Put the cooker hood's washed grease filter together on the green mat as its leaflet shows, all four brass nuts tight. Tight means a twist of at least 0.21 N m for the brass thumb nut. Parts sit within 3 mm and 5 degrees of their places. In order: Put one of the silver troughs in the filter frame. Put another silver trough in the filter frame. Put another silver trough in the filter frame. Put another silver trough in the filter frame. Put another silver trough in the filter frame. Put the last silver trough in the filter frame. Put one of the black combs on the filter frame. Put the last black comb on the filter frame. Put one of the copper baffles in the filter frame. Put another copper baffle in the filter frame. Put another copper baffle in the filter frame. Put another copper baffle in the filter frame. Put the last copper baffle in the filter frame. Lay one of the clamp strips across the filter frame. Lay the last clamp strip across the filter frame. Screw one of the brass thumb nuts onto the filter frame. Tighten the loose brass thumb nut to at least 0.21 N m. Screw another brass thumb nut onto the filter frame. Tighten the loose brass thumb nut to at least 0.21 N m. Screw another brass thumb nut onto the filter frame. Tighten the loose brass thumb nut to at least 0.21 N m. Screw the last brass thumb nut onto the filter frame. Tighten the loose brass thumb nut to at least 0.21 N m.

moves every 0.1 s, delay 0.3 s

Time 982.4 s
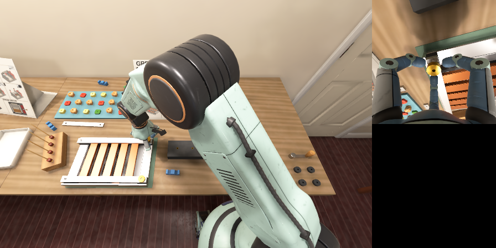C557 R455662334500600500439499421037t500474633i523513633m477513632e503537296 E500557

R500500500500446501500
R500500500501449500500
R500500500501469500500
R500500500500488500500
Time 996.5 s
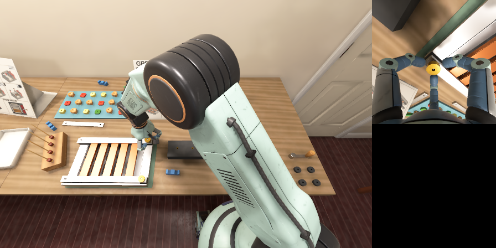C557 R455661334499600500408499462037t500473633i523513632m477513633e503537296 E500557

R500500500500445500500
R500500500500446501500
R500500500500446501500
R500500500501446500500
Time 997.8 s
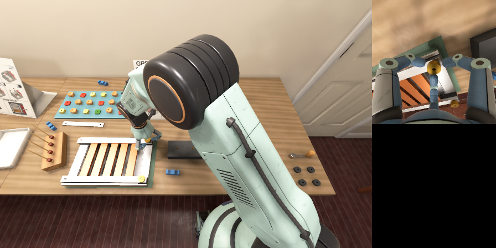C557 R455661334500600500561500421037t500473633i523513632m477513633e503537296 E500557

Rt500503500
Rt500501498i496497497m504497497
Rt500507494i488493491m512493491
Rt500511491i483490486m517490486
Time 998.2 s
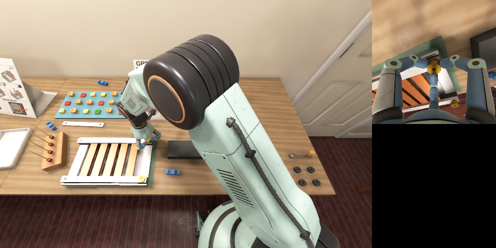C557 R455661334500600500560500420025t500479633i518511633m483510633e503537296 E500557

R500499501500504500500t500510494i485491489m514492490
R500499501500523500500t500508495i487492491m512493491
R500499501500543500500
R500498501500553500500t500509494i487491490m513492490
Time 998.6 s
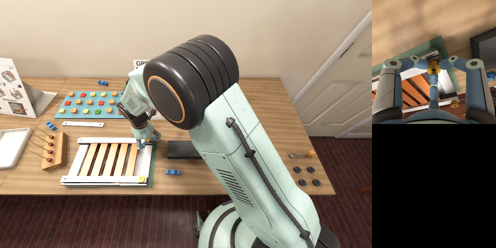C557 R455662334500600500560500420021t500481631i516510632m485508631e503537296 E500557

R500498501500555500500t500510494i486491489m514491489
R500499501500555500500
R501499500500556500500i486491490m513491490
R501498500500555500500t500509495i486492490m512491491
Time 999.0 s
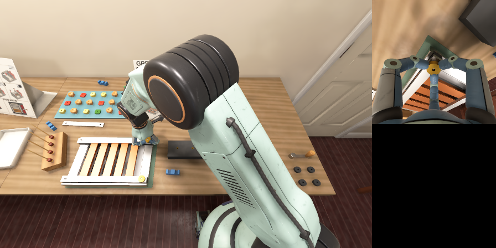C557 R455662334500600500501500400021t500481631i516509631m486509631e503537296 E500557

R501498500499556500500
R501499500499555500500t500508495i487492491
R501499500500556500500i488492491m511492491
R501498500500555500500i489492492m511492492
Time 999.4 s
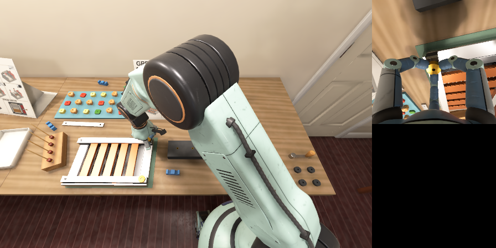C557 R455662334499600500427500431021t500481631i516509631m485509631e503537296 E500557

R501498499499556500500t500507496
R501499499499555500500i489493492
R501499499500554500500
R501498499500555500500m510492492
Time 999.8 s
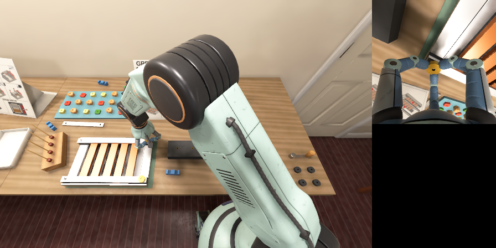C557 R455662335499600500400499508021t500481631i516509632m485509631e503537296 E500557

R501498498500555500500
R500499498500556500500
R500499498499555500500
R500498498499555500500
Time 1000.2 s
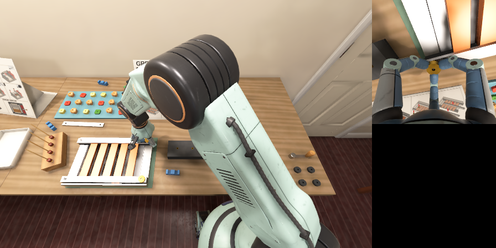C557 R455662335499600500430499572021t500480631i516509632m485509631e503537296 E500557

R500498498500556500500
R499498499500554500500
R499498499500555500500
R499498499500556499500
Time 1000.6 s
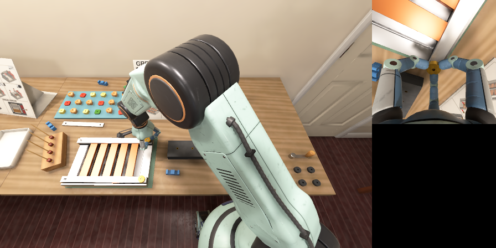C557 R455662334499600499517501599021t500480631i516509632m485509631e503537296 E500557

R499498499500555499500
R498498499500556500500
R498498499500556500500
R499498500500555500500
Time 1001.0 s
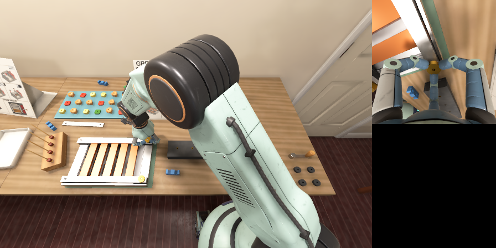C557 R455662335500600499584500555021t500480632i516509632m485509632e503537296 E500557

R499498500500552500500
R499498500500532500500
hold
hold
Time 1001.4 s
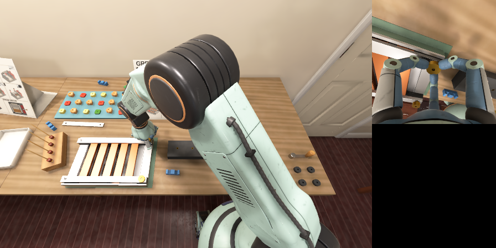C557 R455662334499600499599501485021t500480632i516509632m485509632e503537296 E500557

hold
R499498501500496500500t500504498i495496497m505495497
R499498501500489500500t500500501i499500500m501500500
R499498500501472500500t500498500i502501500m499501500
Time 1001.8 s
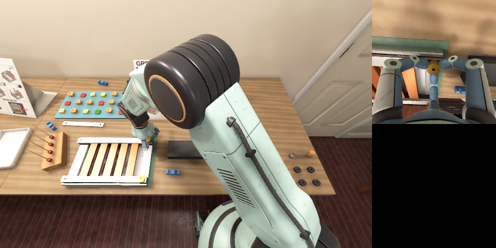C557 R455662334499600499591500458021t500480632i516509632m485509632e503537296 E500557

R499499500501455500500t500496499i504501499m497502499
R499500500500446500500t500493500i506502499m494504499
R500500500500446500500t500495500i505502500m493504500
R500500500500446500500m496503501
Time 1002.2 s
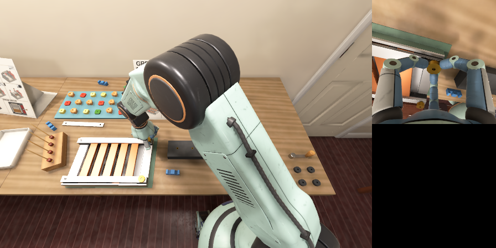C557 R455661334499600500599501487025t500479632i518512633m483509633e503537296 E500557

R500500500500446500500
R500500500500447500500
R500500500500446500500t500501501
R500500500500445500500
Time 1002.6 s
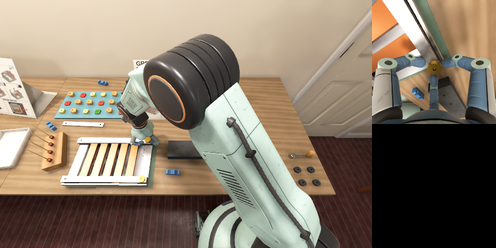C557 R455661334500600500577500564037t500473632i523513632m477513632e503537296 E500557

R500500500500446500500
R500500500500447500500
R500500500500445500500
R500500500500445500500
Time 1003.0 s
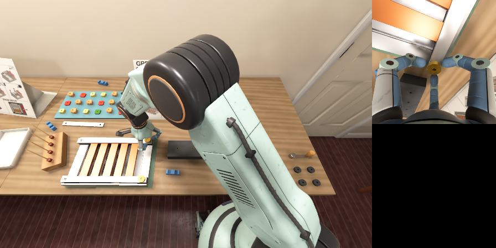C557 R455661334500600500508500600037t500474633i523513632m477514633e503537296 E500557

R500500500500446500500
R500500500500446500500
R500500500500447500500
R500500500500446500500
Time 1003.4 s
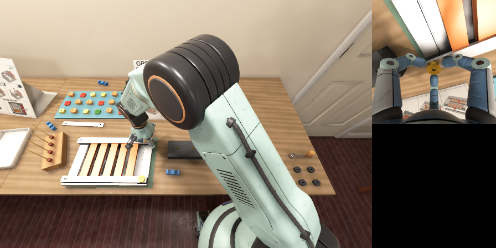C557 R455661334500600500432500573037t500474633i523513632m477514633e503537296 E500557

R500500500500445500500
R500500500500446500500
R500500500500446500500
R500500500500446500500
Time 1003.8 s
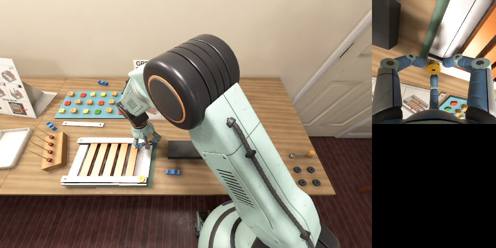C557 R455661334499600500400499501037t500474633i523513632m477514633e503537296 E500557

R500500500500445500500
R500500500500446500500
R500500500500445500500
R500500500500445501500
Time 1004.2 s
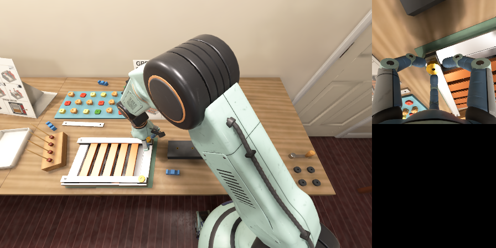C557 R455661334500600500424499435037t500474633i523513632m477514633e503537296 E500557

R500500500500446501500
R500500500501447500500
R500500500501450500500
R500500500500468500500
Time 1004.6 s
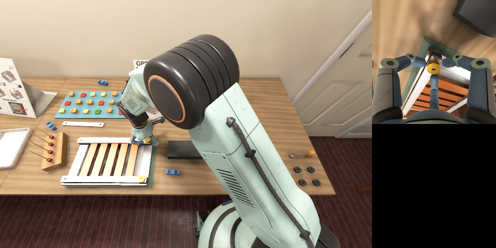C557 R455661334499600499496499400037t500474633i523513632m477514633e503537296 E500557

hold
hold
R500500500500500500500
hold
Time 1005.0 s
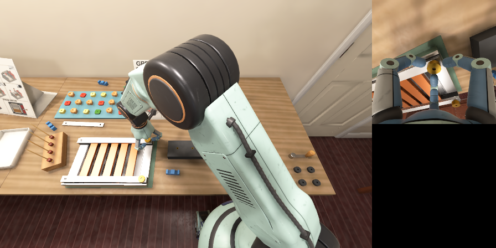C557 R455661334500600500560500420037t500474633i523513632m477514633e503537296 E500557

Rt500506500i495497501m505497500
Rt500512500i490494501m510494500
Ri490494500m510494500
Rt500502497i495497496m505496496
Rt500509491i485491486m513492487
Rt500516486i478487478m520488479
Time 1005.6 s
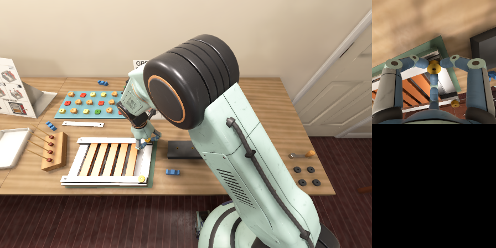C557 R455661334500600500560500420024t500481634i518510634m483510633e503537296 E500557

R500499500500504500500t500512491i483491486m515492487
R500498500500523500500
R500498500500544500500t500511493i484492488
R500498500500553500500t500512492i483491487m517490487
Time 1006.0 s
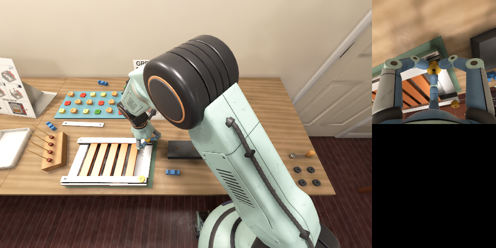C557 R455662334500600500559500420021t500481631i517509631m484509631e503537296 E500557

R500498500500554500500t500514490i480490484m519489484
R500498500500555499500t500516489i478488481m521488481
R500498500500555499500t500517488i477488480m522487480
R500498500500556499500
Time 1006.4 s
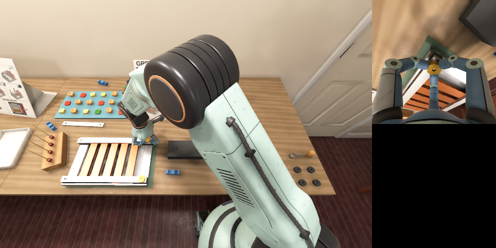C557 R455662334499600499499499400021t500482631i516509631m484509631e503537296 E500557

R500498500500556500500
R500498500500555500500
R500498500499555499500
R500498499499555499500
